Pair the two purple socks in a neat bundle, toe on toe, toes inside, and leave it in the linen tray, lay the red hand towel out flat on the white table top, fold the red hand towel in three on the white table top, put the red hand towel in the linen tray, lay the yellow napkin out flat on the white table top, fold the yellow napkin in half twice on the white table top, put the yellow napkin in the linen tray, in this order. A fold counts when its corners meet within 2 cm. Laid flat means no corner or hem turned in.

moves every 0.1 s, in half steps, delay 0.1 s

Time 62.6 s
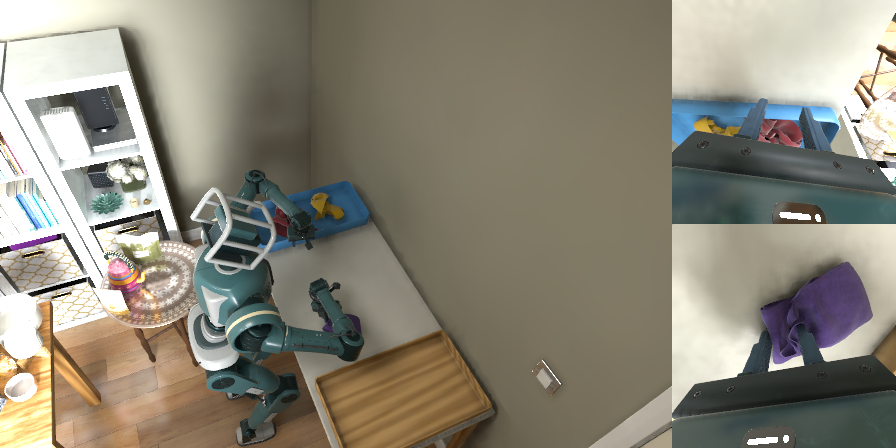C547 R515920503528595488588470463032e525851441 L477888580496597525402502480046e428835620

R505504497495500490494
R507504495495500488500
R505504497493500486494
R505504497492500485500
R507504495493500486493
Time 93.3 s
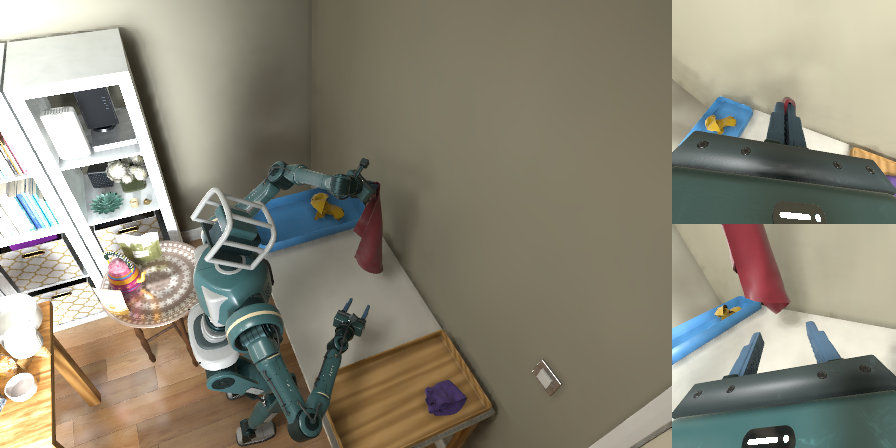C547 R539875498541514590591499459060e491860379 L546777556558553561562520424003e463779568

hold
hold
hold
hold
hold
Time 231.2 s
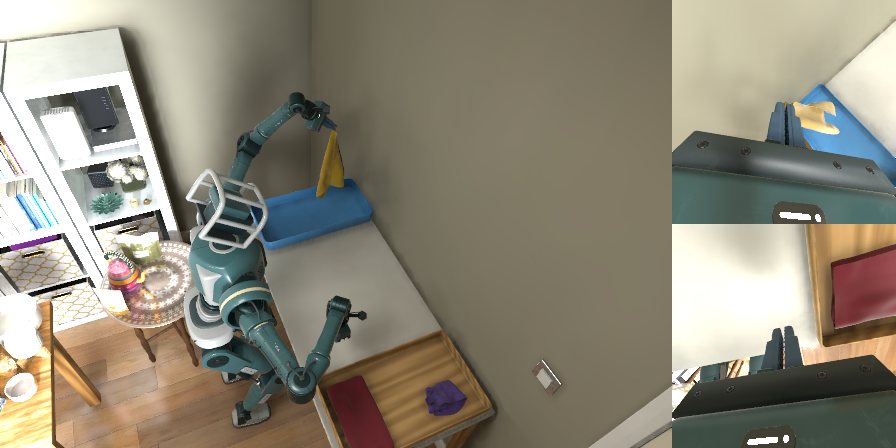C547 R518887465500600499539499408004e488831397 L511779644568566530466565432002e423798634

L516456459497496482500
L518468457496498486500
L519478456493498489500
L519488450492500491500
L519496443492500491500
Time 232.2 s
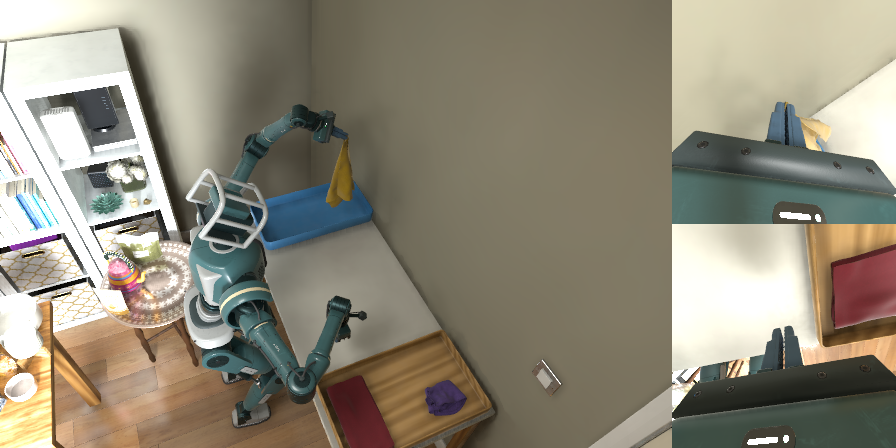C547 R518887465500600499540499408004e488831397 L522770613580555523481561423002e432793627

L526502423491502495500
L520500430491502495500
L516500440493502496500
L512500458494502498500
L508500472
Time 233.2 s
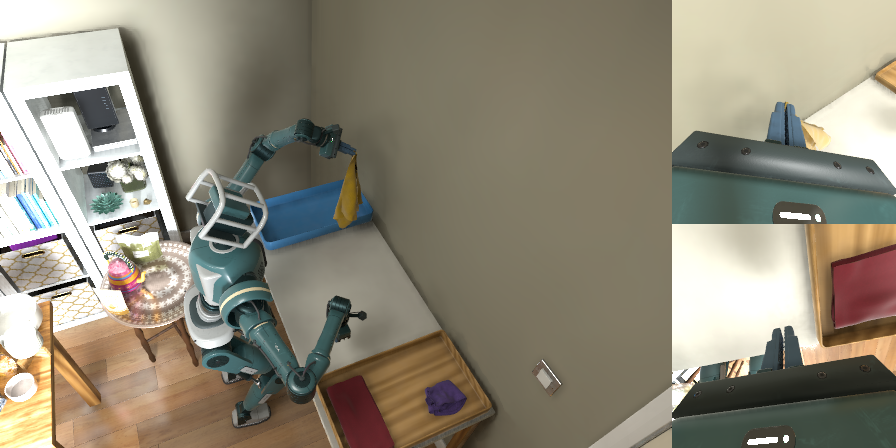C547 R518887465500600499540499408004e488831397 L528770592583553517482554418002e440789620

hold
hold
hold
hold
hold
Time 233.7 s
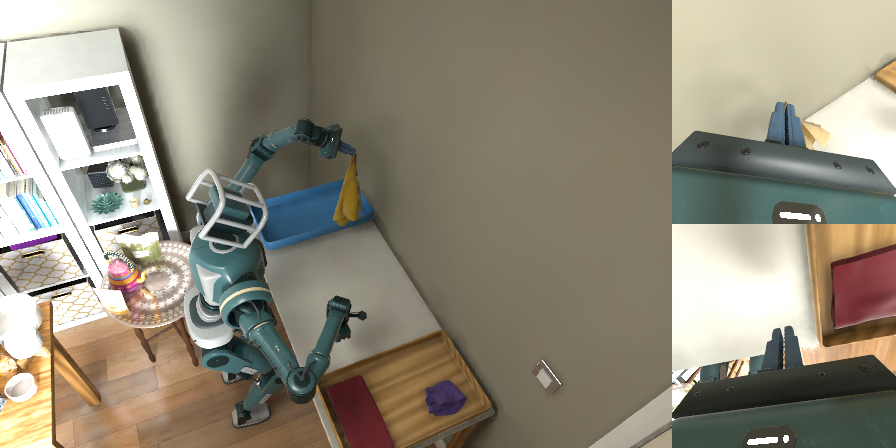C547 R518887465500600499540499408004e488831397 L528770592583553517482554418002e440789620

hold
hold
hold
hold
hold
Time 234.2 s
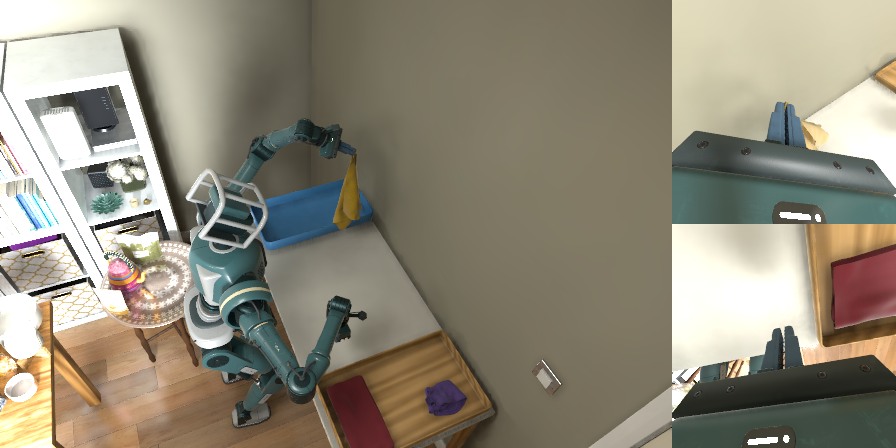C547 R518887465500600499539499408004e488831397 L528770592583553517482554418002e440789620

hold
hold
hold
hold
hold
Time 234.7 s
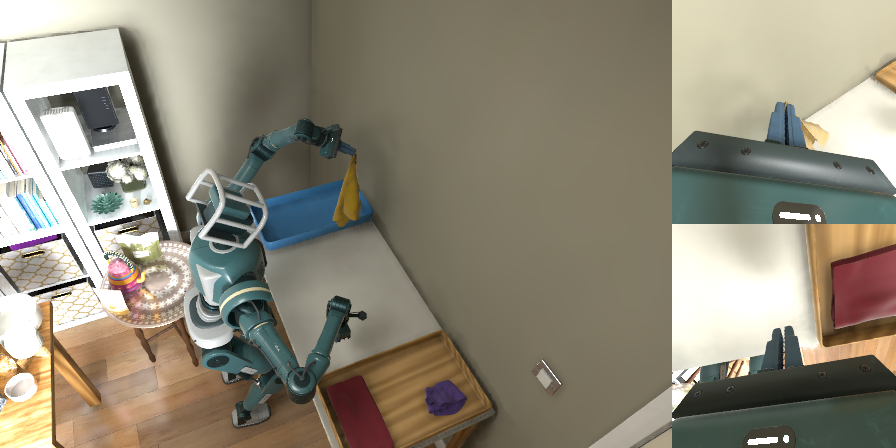C547 R518887465500600499539499408004e488831397 L528770592583553517482554418002e440789620

hold
hold
hold
hold
hold
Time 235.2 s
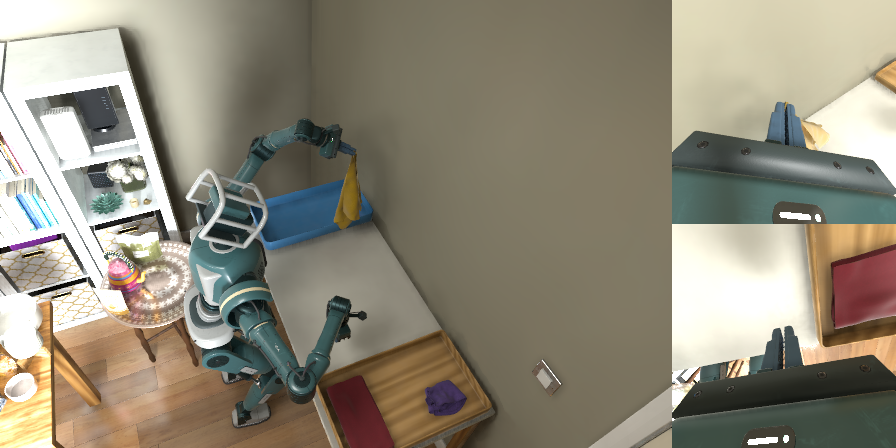C547 R518887465500600499540499408004e488831397 L528770592583553517482554418002e440789620

hold
hold
hold
hold
hold
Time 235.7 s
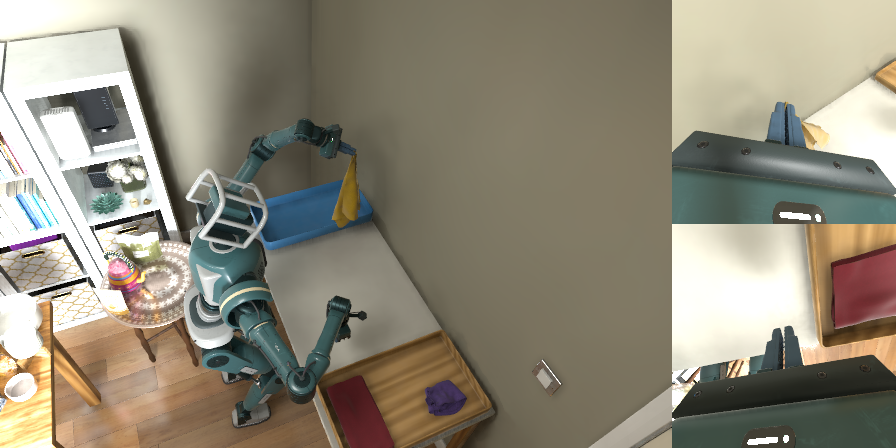C547 R518887465500600499540499408004e488831397 L528770592583553517482554418002e440789620

hold
hold
hold
hold
hold
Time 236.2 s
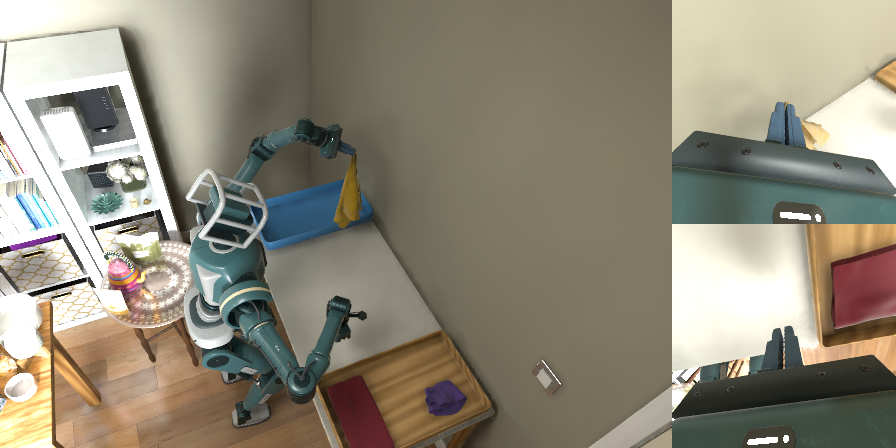C547 R518887465500600499540499408004e488831397 L528770592583553517482554418002e440789620

hold
hold
hold
hold
hold
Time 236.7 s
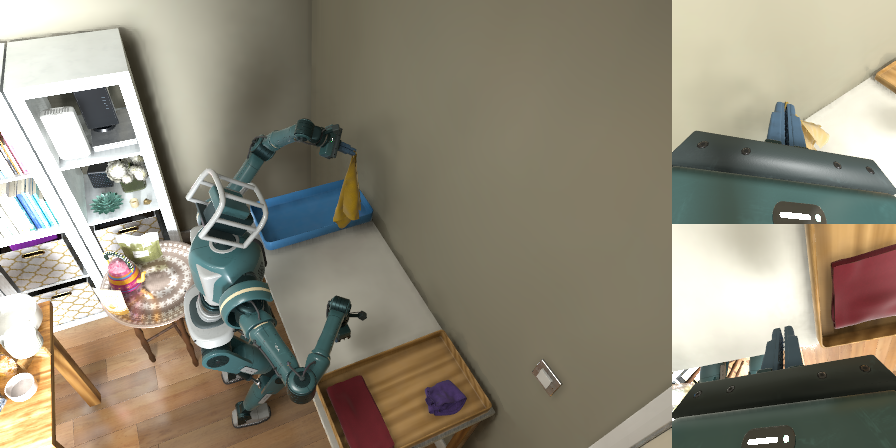C547 R518887465500600499540499408004e488831397 L528770592583553517482554418002e440789620

hold
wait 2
R501496508503498500500 L500500500496496499500
R501492517507496498504 L503500500491494498500
R503490524508494496500 L504500498488492498500
R504488527510492495500 L504500498486490498500
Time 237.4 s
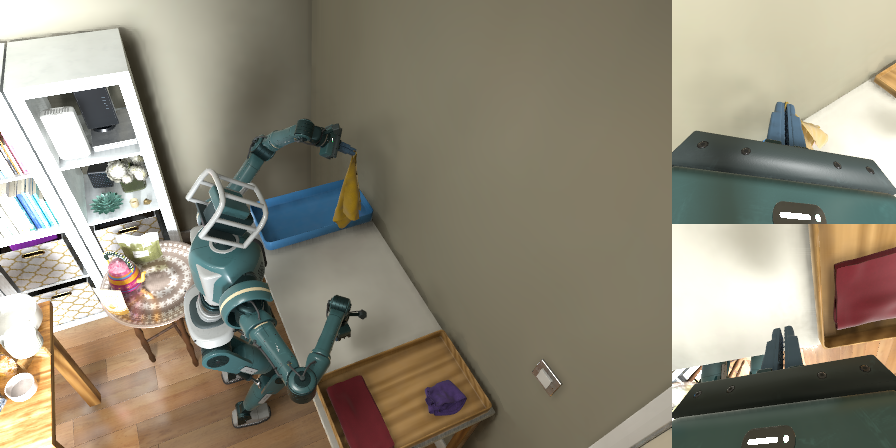C547 R518886467500600501541501409007e488831397 L529770592583553517484552416002e440789620

R504486529511492496500 L501500498484488497500
R504486532512490495503 L501500498483488496500
R504484535514490493500 L501500498483486496500
R503482537515490494500 L504500498480486496500
R503482539515490494500 L503500497480484496500
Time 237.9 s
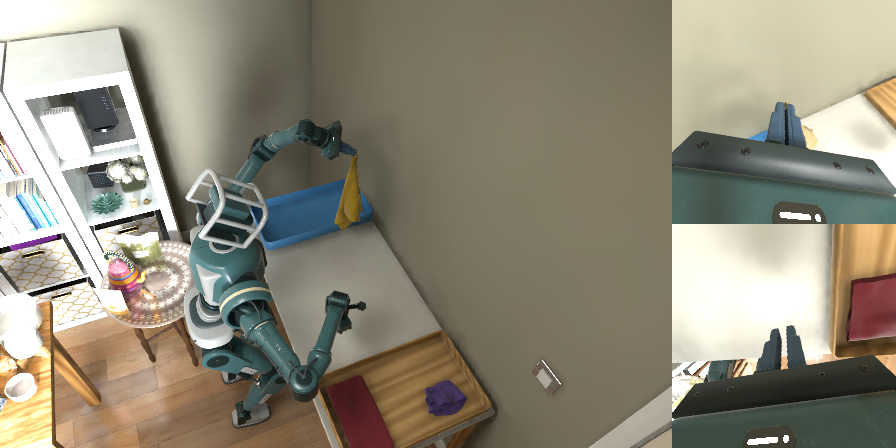C547 R519883475504599511548508413009e490831399 L529770592583553518495539408002e441789619

R504480542515488492503 L503500497477484496500
R504480545515488492500 L504500498477484496500
R504478548518488491500 L504500498475482495500
R505478546518488491500 L505500497475482495500
R507478548517486489504 L504498495474482494500
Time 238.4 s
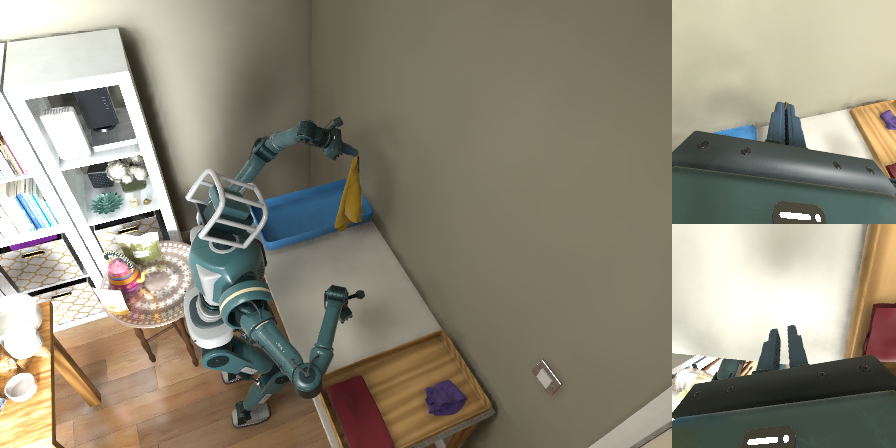C547 R520877487509596526558516420012e493831401 L530770591582554519510519402002e443789618

R507478550517486489500 L504498498474480494500
R504478551517488489500 L504500498474480494500
R506478552519488487500 L505500497473480495500
R505478554519486487504 L504500495471480494500
R505476554519486487500 L505502497471480494500
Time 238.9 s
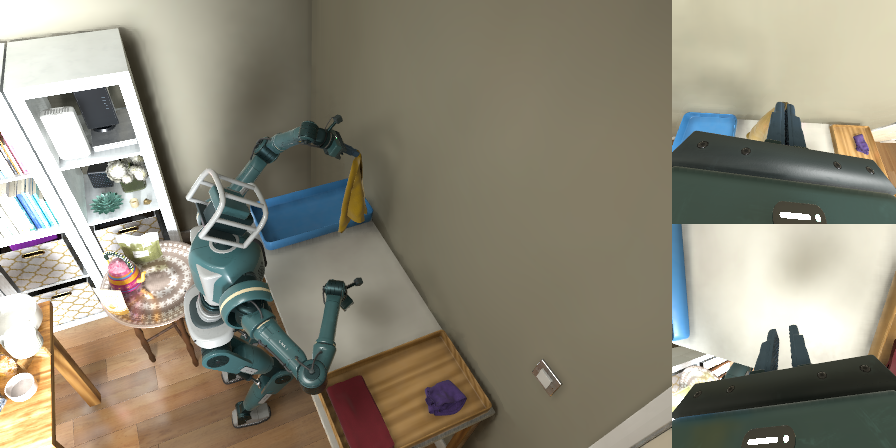C547 R522871500515589542569521431016e496832404 L531770590581555520528494404002e444789616

R506474555519488487500 L504502498472480492500
R507474553519488484500 L504500498472478492500
R507476553519488484504 L505500497471478494500
R506476552519488484500 L505500497471480494500
R506476552519490484500 L505500497474480494500
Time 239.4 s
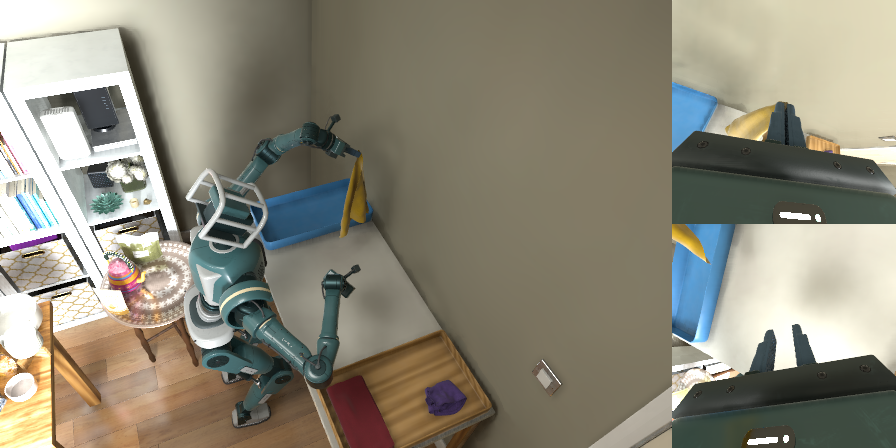C547 R523865515520579558579522443024e501833409 L533770589580555522544468416002e446789615

R506476552517490483500 L503498497474480494500
R506476552517490483504 L503498497474480494500
R506476552517490483500e516502521 L504500498474480494500
R504478551516492484500 L505502497474480494500
R505480546516492484500 L504500495475482492500
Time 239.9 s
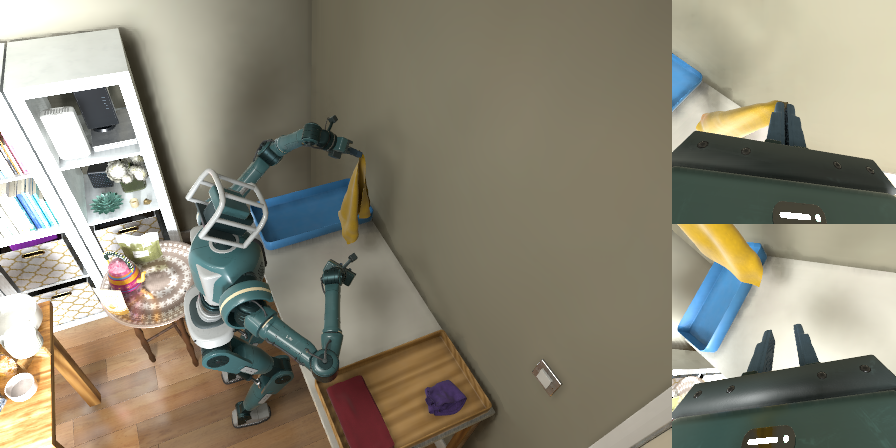C547 R525858529524565572587517455028e506834415 L534770588580556523556447436002e448789614

R505480546516492484503 L504500495475482492500
R507478545514494483500 L504500498477482493500
R505480544513494485500 L504500498478484495500
R505482541512494486500 L504500498478484495500
R505482538512494486503 L503500497478484495500
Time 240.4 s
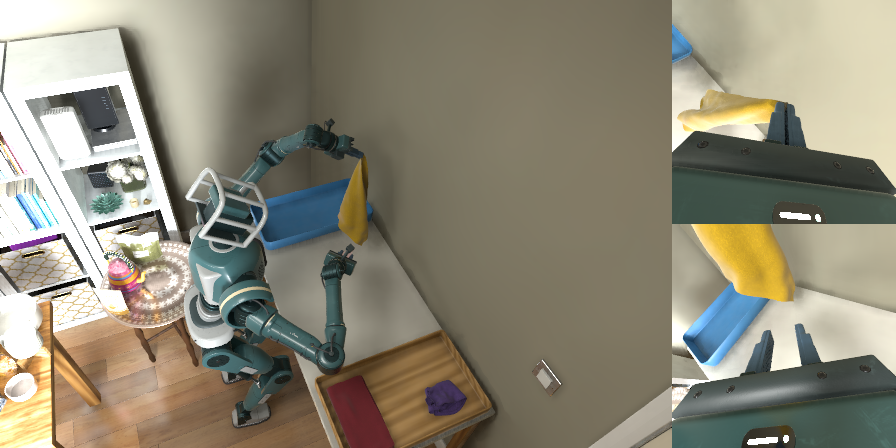C547 R526853541528552581592510462031e510837422 L535770587579556523560432459002e449789612

R504482535512496486500 L503500497481486494500
R504484532510496488500e510506519 L501500498484488494500
R503486531510496488500 L503500500485488496500
R502488528509498489500 L503498500485488496500
R502488523508498491500 L501498498487490497500
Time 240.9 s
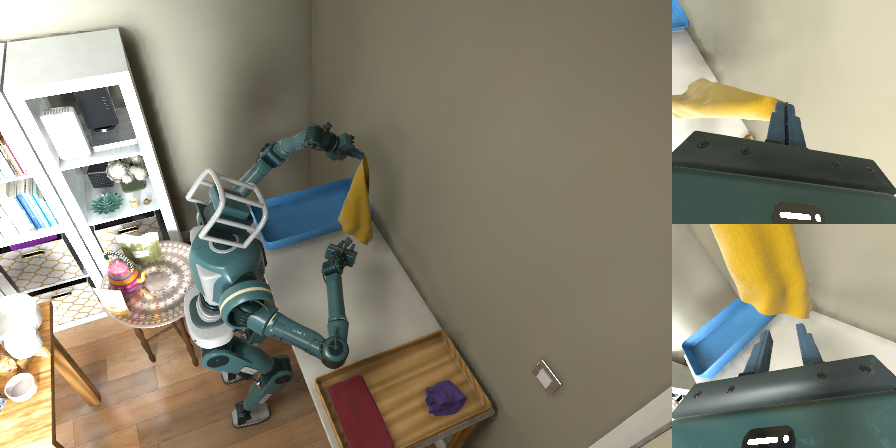C547 R527848550529540587594502467034e513840429 L536770587579557524561424479002e451790611

R503492518506498492505 L501500498490492497500
R501496511
R502498504501500498497
R500498500
hold
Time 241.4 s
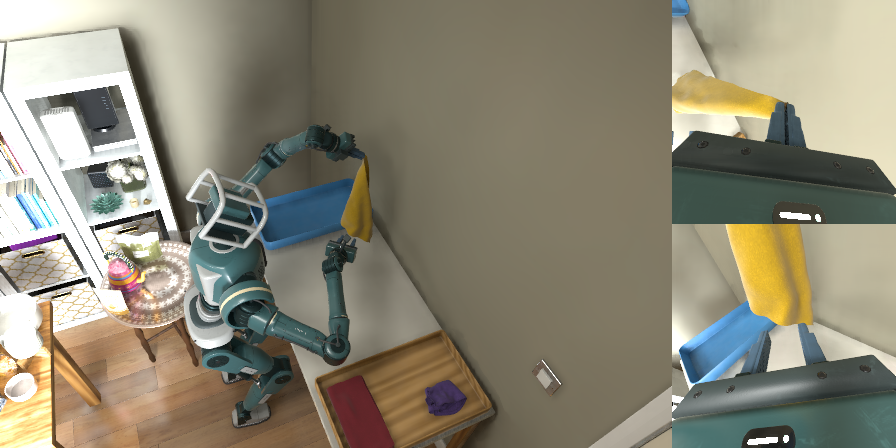C547 R528846554530534589595499468038e514842432 L536769587579557524560421488002e451790610

hold
hold
hold
hold
L500498500
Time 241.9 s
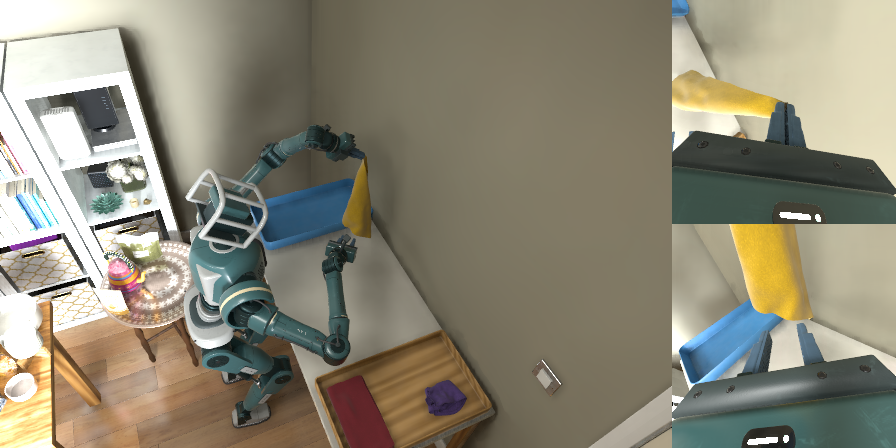C547 R528846554530534589595499468036e514842432 L536769587579556524560421488002e451790610

hold
hold
hold
hold
hold
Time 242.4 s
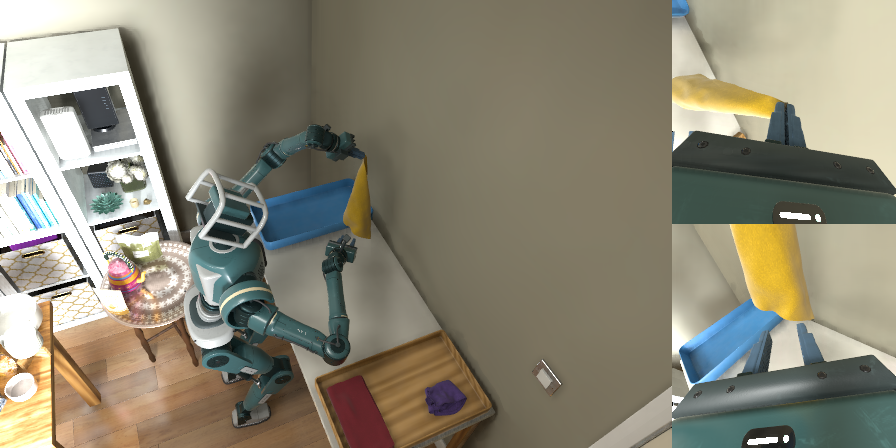C547 R528846554530534589595499468036e514842432 L536769587579556524560421488002e451790610

hold
hold
hold
hold
hold
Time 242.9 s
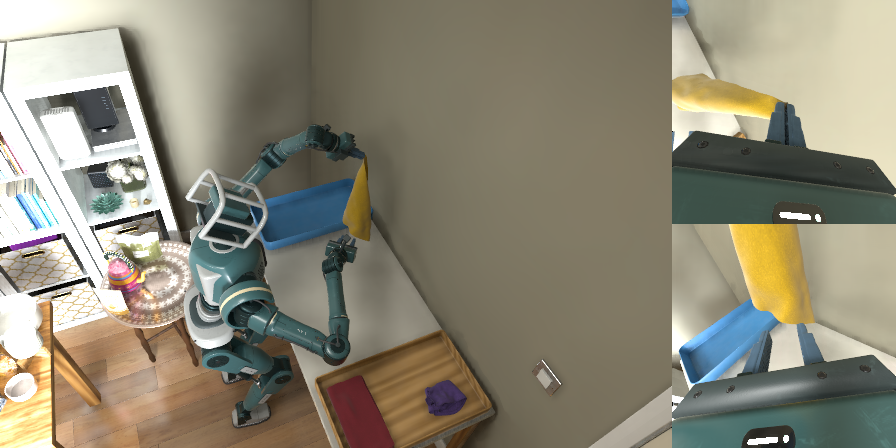C547 R528846554530534589595499468036e514842432 L536769587579556524560421488002e451790610

hold
hold
hold
hold
hold
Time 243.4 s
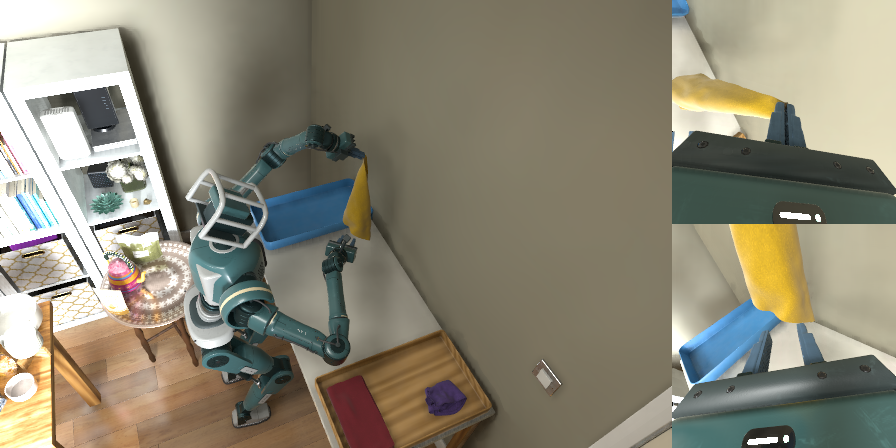C547 R528846554530534589595499468036e514842432 L536769587579556524560421488002e451790610

hold
hold
hold
hold
hold
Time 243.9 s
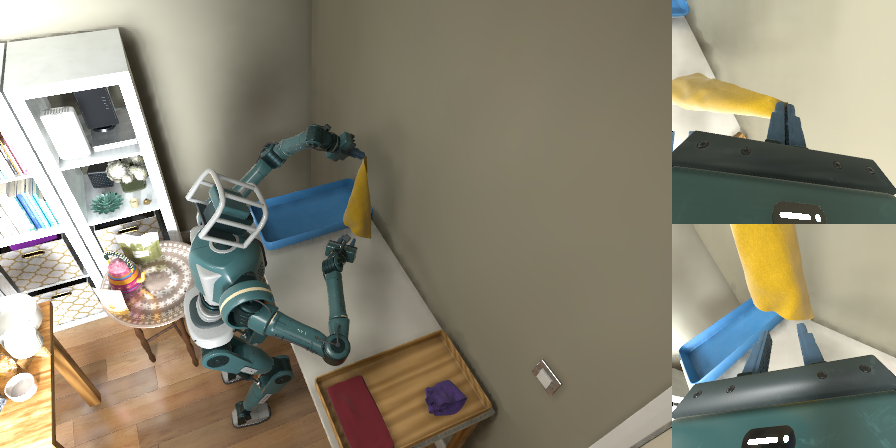C547 R528846554530534589595499468036e514842432 L536769587579556524560421488002e451790610

hold
R501500498500498500500 L498500499502502501500
R504500498 L496500499503506503500
R504498498499496502500 L496500499505510504500
R504496498499494502500 L496500499506512505500
R505496497497494500500 L497500497507514504500
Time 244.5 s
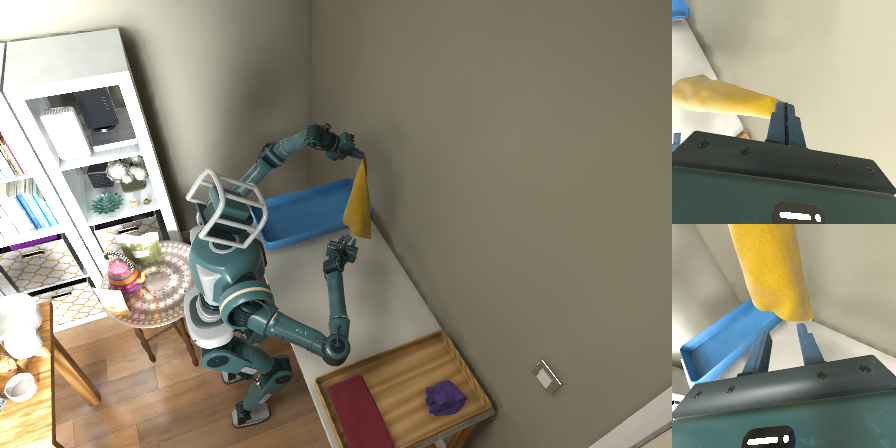C547 R528846554529535589595499470036e513841431 L536769586579557522561422483002e451790611

R505498497498494499500 L495500496510514503500
R504496498500494500500 L494500498510516503500
R505498497499492502500 L493500496509516505500
R507496495497492500500 L493500496510518506500
R507496495497492500500e500478494 L494500495512520505500
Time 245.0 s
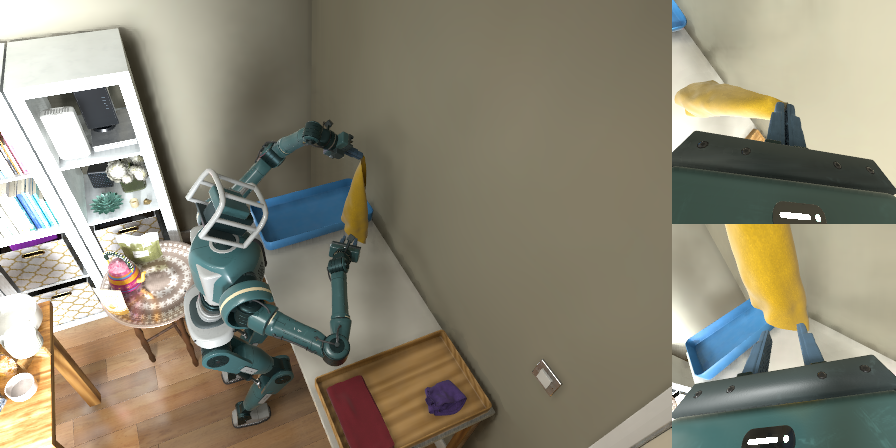C547 R530845553523536590597499476036e513838429 L534769586579559516561427469002e450791612

R507496495499492502500 L493500496513520503500
R508496496500490500500 L493500496513520503500
R508496496498490499500 L493500496513522503500
R507496495497490500500 L494500495513522503500
R507496495499490502500 L494500495514524502500
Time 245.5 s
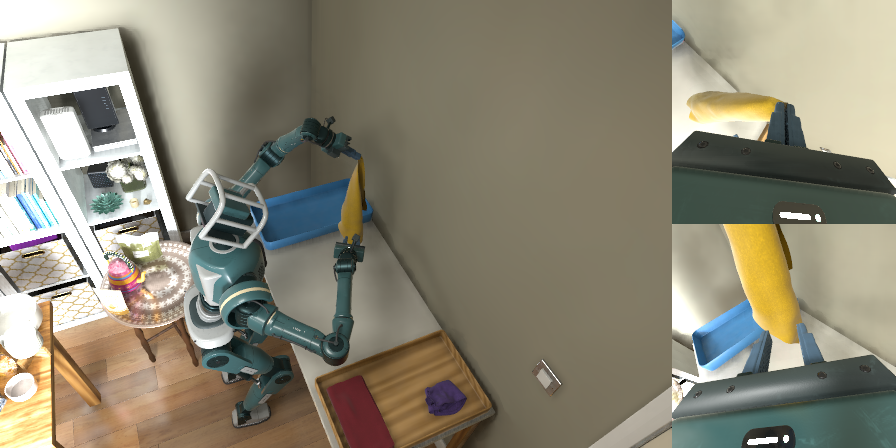C547 R532844552516537591599498484036e513834428 L532769584579560508555434450002e449791614

R510496495500490500500 L492500494514524502500
R510496495500490500500e500498500 L491500495516524500500
R510494495500490500500 L493500496516524500500
R510494495500490500500 L493500496514524499500
R507496495500490500500 L492500494514524499500
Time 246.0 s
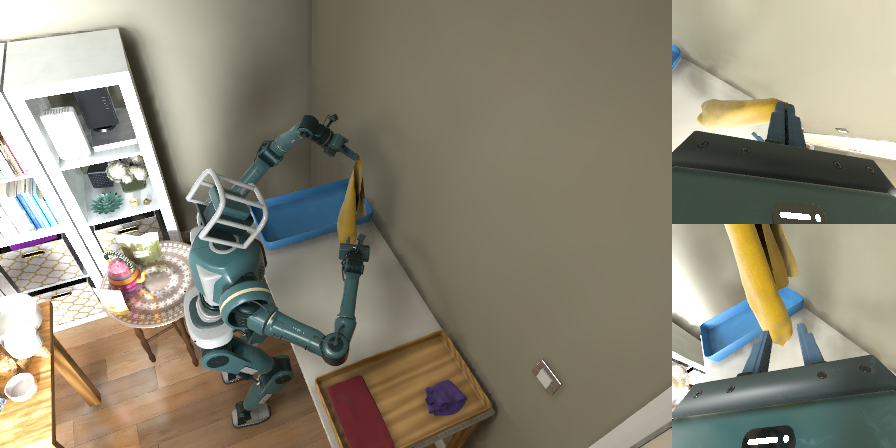C547 R534843551507538592600499493036e513833428 L530769583580560499543443430002e448793616

R507496495500490500500 L492500494514524499500
R507496495500490500500 L491500495514524499500
R507496495500490500500 L493500496514522499500
R508496496502490501500 L493500496514522496500
R508496496502490501500 L494500495514522496500
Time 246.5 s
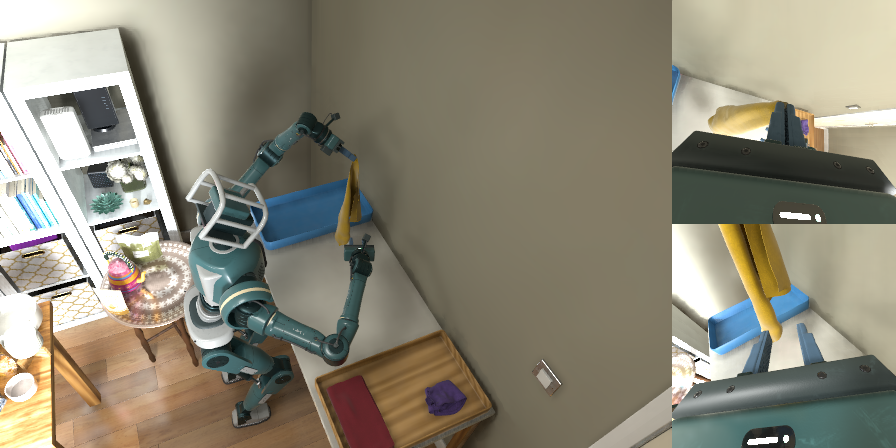C547 R536842550498538592600499502036e513836429 L528770582579560490525453416002e447794618

R507496495503490500500 L494500495514522496500
R507496495503492500500 L493500496511520496500
R507494495502492501500 L493500496511520496500
R505494497502492501500 L493500496511518493500
R505498497501492498500 L494500495511518493500
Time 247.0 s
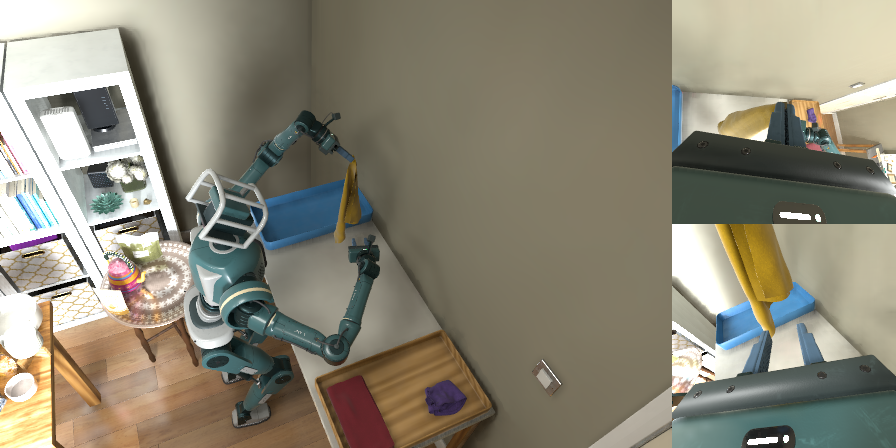C547 R538840549490536593599499511036e513839430 L526770580579559481506462408002e446796620

R505498497501494498500 L494500495510516495500
R505496497502494501500 L495500496508516496500
R505498497502494501500 L494500498508514496500
R504498498503494500500 L496500499508512496500
R504498498 L497500497507510495500
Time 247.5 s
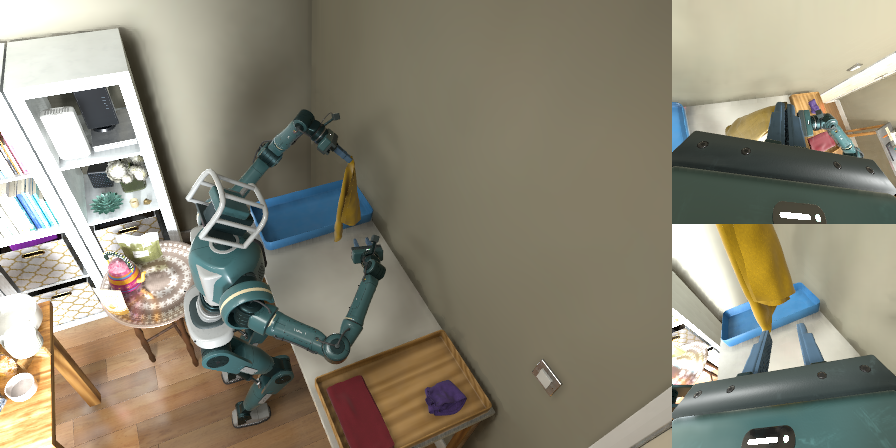C547 R539840548484535592599499517036e514841432 L525770579578557475491471405002e446798621

R504498498500496500500 L497498497505508497500
L497500500504506498500
L500500500501502498500
L500500500
hold
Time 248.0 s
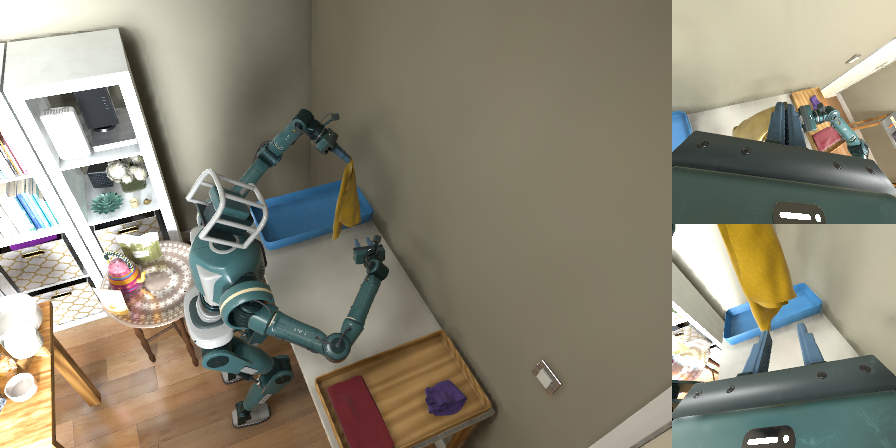C547 R540839548482534592598499520036e514841433 L524770579578556472484475404002e446799622

hold
hold
hold
hold
hold
hold
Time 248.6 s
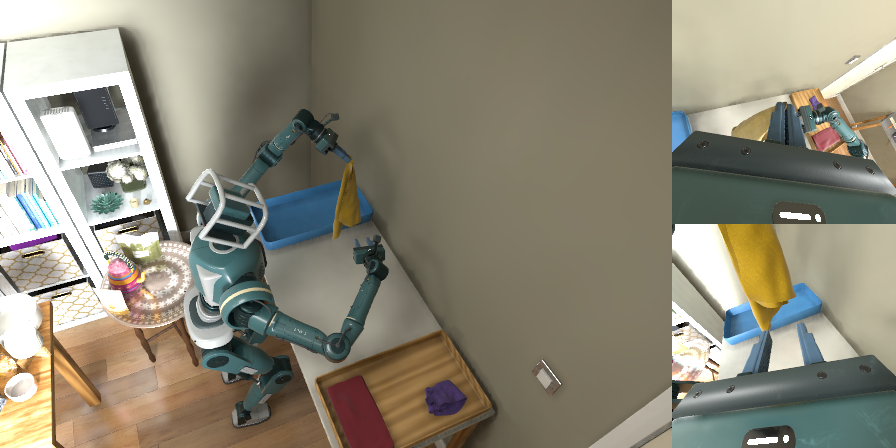C547 R540839548482534592598499520036e514841433 L524769579578556473485475404002e445799622

hold
hold
hold
hold
hold
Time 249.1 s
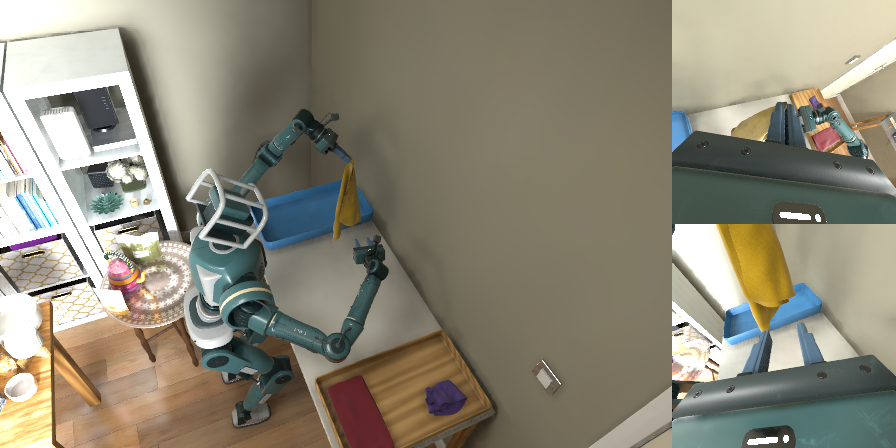C547 R540839548482534592598499520036e514841433 L524769579578556473485475404002e445799622

hold
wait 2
R499500502500502500500 L502500501502496501500
R497500503500504500500 L503500503500494503500
R497500503498506499500 L504500501500490503500
R499500504497508500500 L504500501502488504500
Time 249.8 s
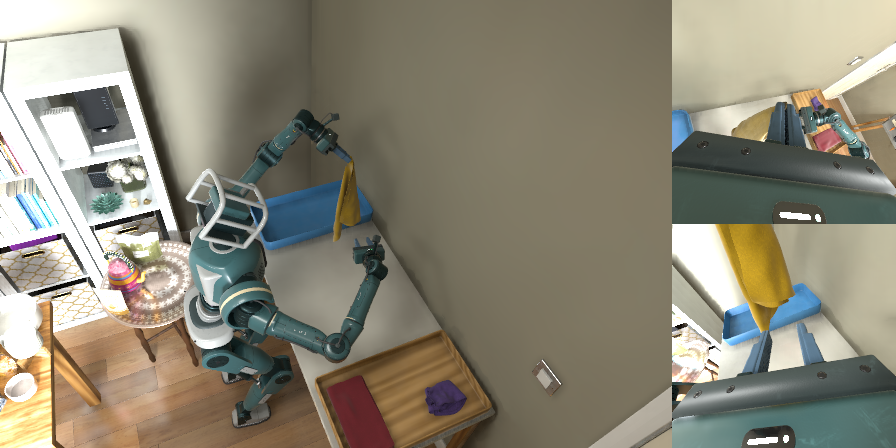C547 R540839548483534592598499518036e514841433 L524769579578557475487475404002e446798621

R498498506497510500500 L504500501502486504500
R496498505498510499503 L504500501500484506500
R496498505498510499500 L504500501500482506500
R498500506497510500495 L506498502502482504500
R498500506497512500500 L507500504500480503500
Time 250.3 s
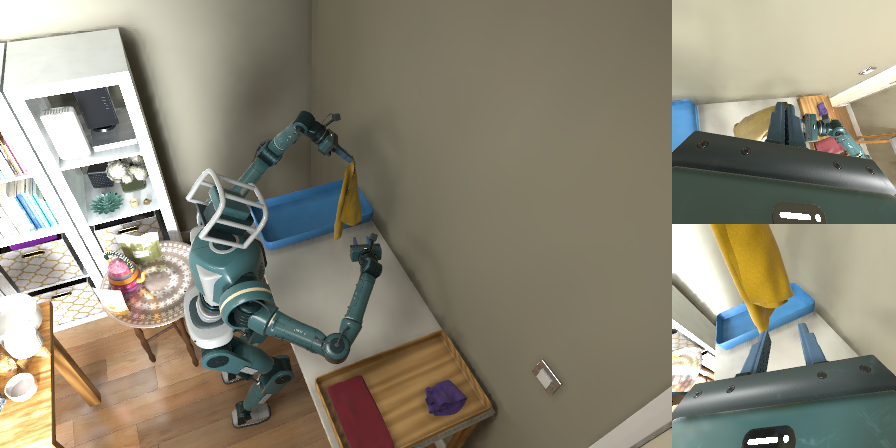C547 R539839549491536593599499510039e514839431 L525770580578560486501475403002e446795619

R496500507500512500495 L507500504500478503500
R495498506500512500500 L506500502500478503500
R495498506500514500500e498476493 L509500502502478501500
R495498506498514499500 L509500502502478501500
R495500506500512500500 L506500502502478501500
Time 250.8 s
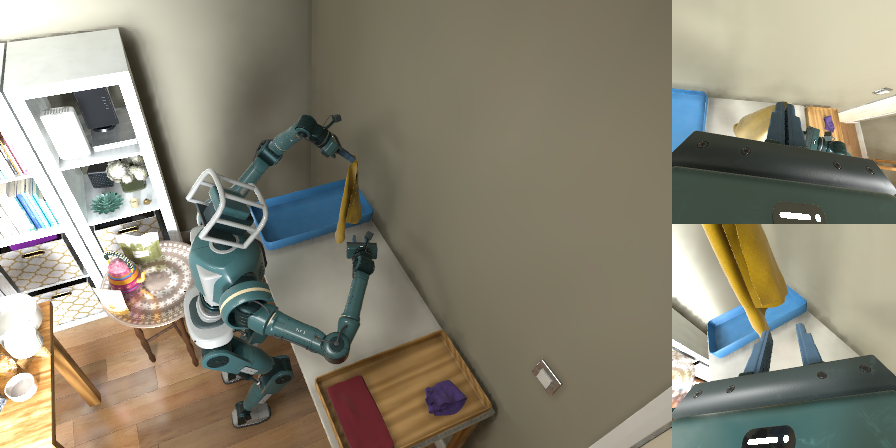C547 R538839551502537593600499499033e514834430 L528769581578562501520476405002e447790615

R496502507500512500503 L507502504501478498500
R496500507500514500500 L507500504501478498500
R494498508500514500495 L506500502501478498500
R495498506503512500500 L506498502501478496500
R495500506503512500500e500486500 L509500502501480496500
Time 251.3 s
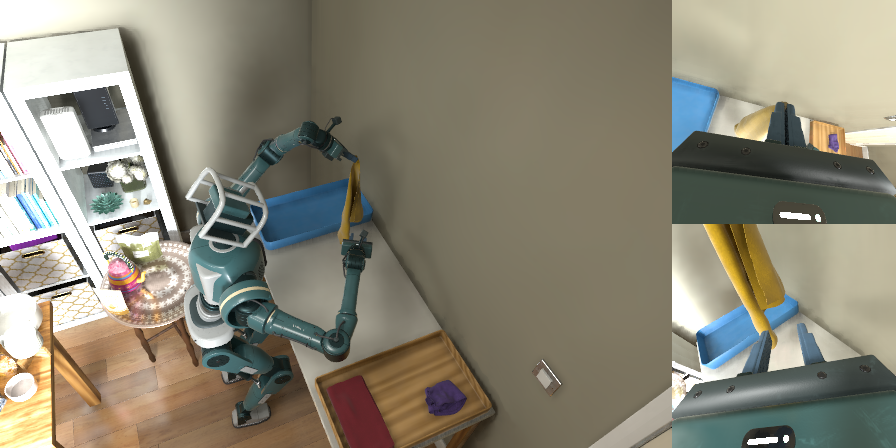C547 R537839553513537592599499486033e513829429 L529770582577562517539477411002e448787611

R496498505500512500500 L509500502501482496500
R496498505500510500500 L506500502501482496500
R498500506503510500500 L503498503501482496500
R498502506503508500500 L504500501503486497500
R496500505503508500503e502500504 L506500502501488496500
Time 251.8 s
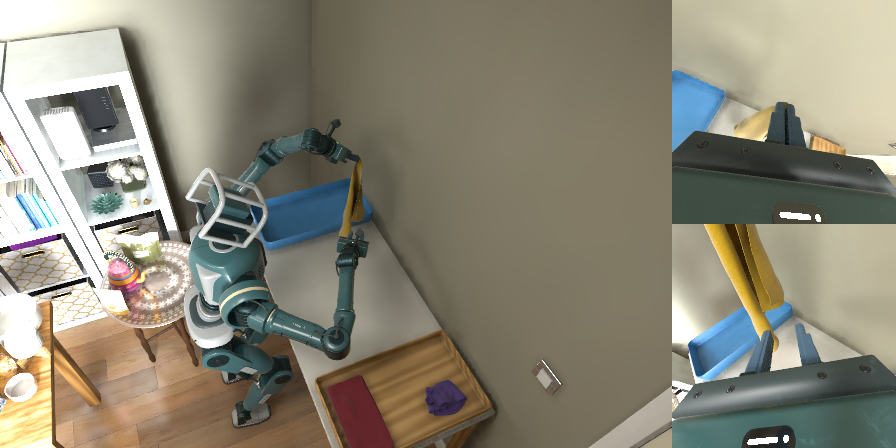C547 R536839554522536591597499477032e514828430 L531769582575559531553475419002e450785608

R496498505503506500500 L505500504501488496500
R497496503501506498500 L503500503501490496500
R499498502500504500496
hold
hold
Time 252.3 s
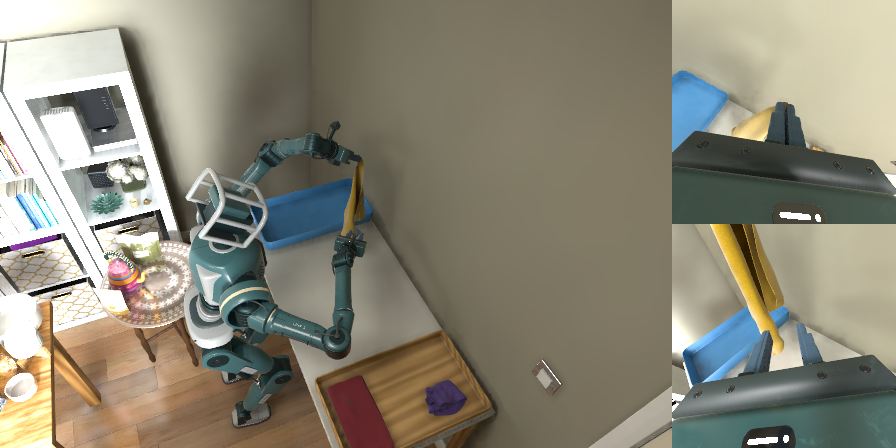C547 R535838555528534590596499471031e514828431 L532770583574556538559474423002e450784606

hold
hold
hold
hold
hold
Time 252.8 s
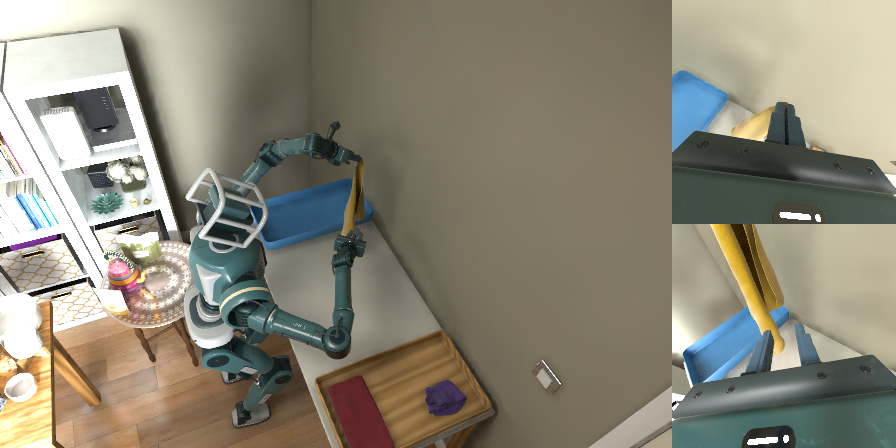C547 R535838555528534590596499471031e514828431 L532770583574556538559474423002e450784606

hold
hold
hold
hold
hold
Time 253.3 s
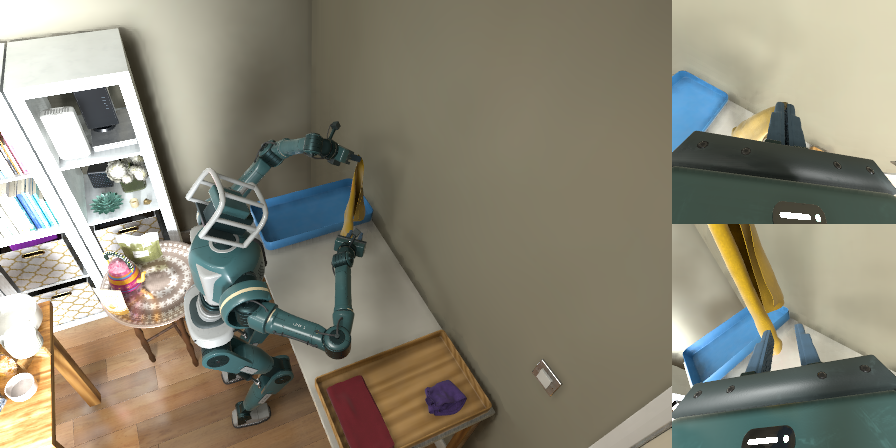C547 R535838555528534590596499471031e514828431 L532770583574556538559474423002e450784606

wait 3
R500500506500502500503
R499500510500506500500
R500498513497510500494
R500498516497512500493
R500496518499514502500
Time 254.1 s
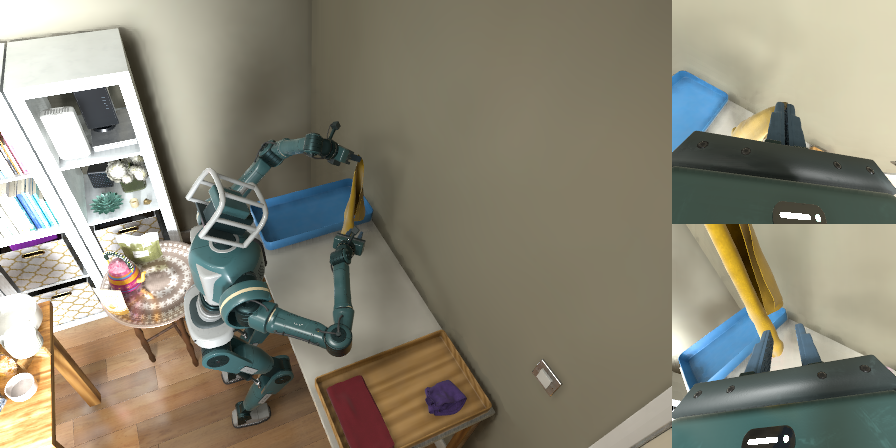C547 R535838557532535588594499466027e515829433 L532770583574556538559474423002e450784606

R500496521499516502500
R500494521500516500500
R502494523501516498497
R500496521500516500507
R500496521500516500500
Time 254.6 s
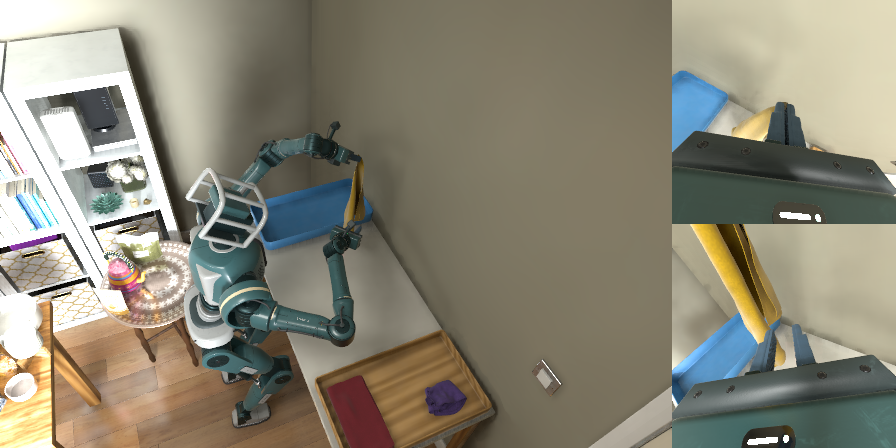C547 R535837562544536583588499453024e518830442 L532770583574556538559474423002e450784606

R499496520501516498500
R500496518501514498500
R500496516501510498500
R499496510501508498503
R499498504
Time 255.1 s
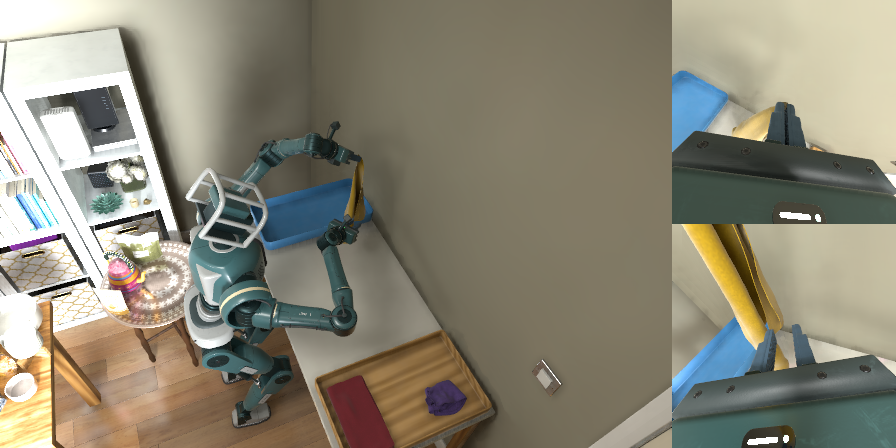C547 R535836567554535577582499443027e519831452 L532770583574556538559474423002e450784606

R499500502500502500495
hold
hold
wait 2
R503500503e501494498
R506502508
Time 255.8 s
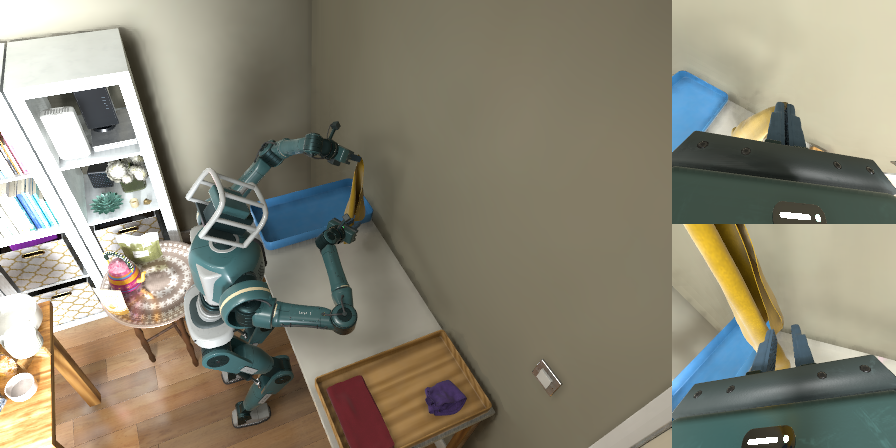C547 R535836567555534576581499442022e520831454 L532770583574556538559474423002e450784606

R508504509
R508506512
R510508513
R511508515
R511508515
